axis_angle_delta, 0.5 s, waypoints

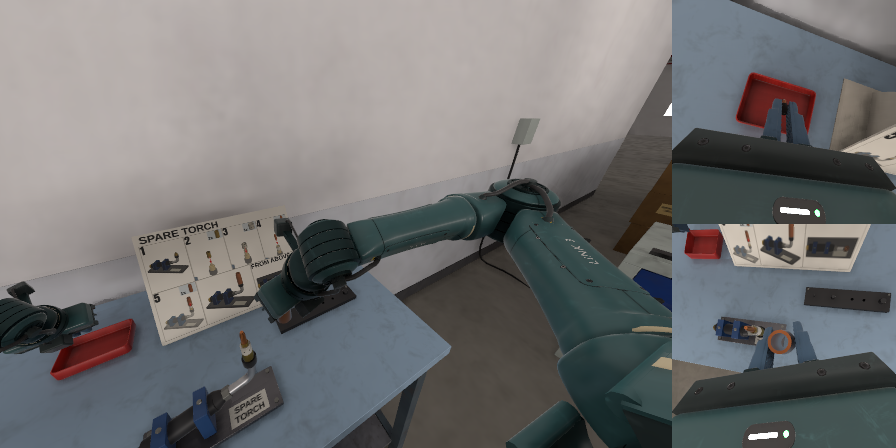R 428 -54 250, 52 27 -81, 46 -89 0, 26. L 672 386 102, 62 14 -77, 24 -97 1, 8. Base. Camera 114 -35 570, 82 -34 -46, -39 -92 0

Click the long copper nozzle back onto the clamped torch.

right position: -3.8 4.8 2.4; rotation: 0.03 0.01 1.00 6.7; gripper: 0.0
left position: 0.1 0.0 0.1; rotation: -0.62 0.28 0.74 0.5; gripper: 0.6
base: 0.0 0.0 0.0
